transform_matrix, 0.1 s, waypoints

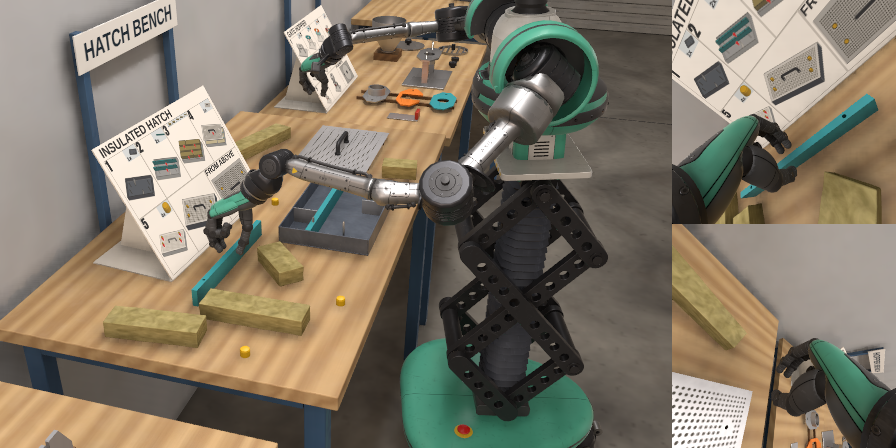R 492 -477 138, -14 -35 -93, 85 -52 7, 26, tips 15 26 124, 24 67 125, 7 67 125, -10 40 66, -21 39 59. L 632 262 50, 4 16 -99, -95 30 0, 26, tips 15 -26 124, 24 -68 125, 7 -67 126, -10 -40 66, -22 -39 59. Base. Camera 385 1581 831, 2 -88 -48, -100 -3 1
right matrix: 0.507 0.851 -0.140 0.492 0.779 -0.521 -0.349 -0.477 -0.370 0.068 -0.927 0.138; gripper: 0.026; thumb: 0.015 0.026 0.124; index: 0.024 0.067 0.125; middle: 0.007 0.067 0.125; ring: -0.010 0.040 0.066; little: -0.021 0.039 0.059
left matrix: -0.297 -0.954 0.045 0.632 -0.941 0.300 0.157 0.262 -0.163 0.004 -0.987 0.050; gripper: 0.026; thumb: 0.015 -0.026 0.124; index: 0.024 -0.068 0.125; middle: 0.007 -0.067 0.126; ring: -0.010 -0.040 0.066; little: -0.022 -0.039 0.059
base: 0.000 0.000 0.000

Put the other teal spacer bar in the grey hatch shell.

right matrix: 0.507 0.851 -0.140 0.493 0.779 -0.522 -0.349 -0.477 -0.370 0.068 -0.927 0.138; gripper: 0.025; little: -0.022 0.039 0.059
left matrix: -0.297 -0.954 0.051 0.632 -0.939 0.301 0.169 0.263 -0.176 0.003 -0.984 0.037; gripper: 0.027; index: 0.023 -0.068 0.125; little: -0.021 -0.039 0.059
